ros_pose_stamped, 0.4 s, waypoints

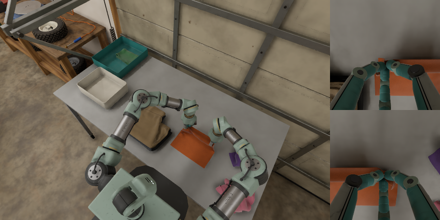R 595 -87 895, 9 0 -100, -50 -86 -5, 3, tips 0 -11 147, 6 3 147, -10 2 146. L 599 99 897, 10 0 -100, 50 -87 5, 0, tips 0 11 147, 4 -4 147, -6 -4 146. Base. Camera 30 -130 1959, 45 33 -83, 58 -81 0
right_pose: {position: {x: 0.5947, y: -0.0874, z: 0.8948}, orientation: {x: -0.964, y: 0.261, z: -0.045, w: 0.012}}
right_gripper: {position: 0.0029}
right_thumb: {thumb_x: 0.0000, thumb_y: -0.0109, thumb_z: 0.1465}
right_index: {index_x: 0.0065, index_y: 0.0033, index_z: 0.1475}
right_middle: {middle_x: -0.0099, middle_y: 0.0024, middle_z: 0.1455}
left_pose: {position: {x: 0.5994, y: 0.0993, z: 0.8967}, orientation: {x: 0.965, y: 0.258, z: 0.046, w: 0.015}}
left_gripper: {position: 0.0003}
left_thumb: {thumb_x: 0.0000, thumb_y: 0.0113, thumb_z: 0.1470}
left_index: {index_x: 0.0038, index_y: -0.0043, index_z: 0.1471}
left_middle: {middle_x: -0.0063, middle_y: -0.0040, middle_z: 0.1456}
base: {forward: 0.0000, left: 0.0000, turn_left: 0.000}

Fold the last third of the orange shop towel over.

right_pose: {position: {x: 0.5638, y: -0.0871, z: 0.8981}, orientation: {x: -0.963, y: 0.260, z: -0.072, w: 0.021}}
right_gripper: {position: 0.0000}
right_thumb: {thumb_x: 0.0000, thumb_y: -0.0031, thumb_z: 0.1421}
right_index: {index_x: -0.0070, index_y: -0.0038, index_z: 0.1398}
right_middle: {middle_x: 0.0002, middle_y: 0.0002, middle_z: 0.1405}
left_pose: {position: {x: 0.5686, y: 0.1002, z: 0.9003}, orientation: {x: 0.963, y: 0.257, z: 0.073, w: 0.021}}
left_gripper: {position: 0.0000}
left_thumb: {thumb_x: 0.0000, thumb_y: 0.0023, thumb_z: 0.1424}
left_index: {index_x: -0.0066, index_y: 0.0038, index_z: 0.1401}
left_middle: {middle_x: 0.0022, middle_y: 0.0012, middle_z: 0.1406}
